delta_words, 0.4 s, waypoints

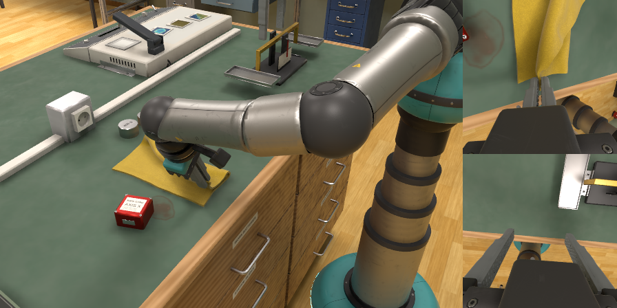R 94 378 1059, 0 100 0, 51 0 86, 80. L -57 549 697, 21 87 45, 37 -50 79, 4. Camera 602, 0 57 82, 100 0 0

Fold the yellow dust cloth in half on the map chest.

R right 0 L down 7 near 4 tipaway 0 open 2
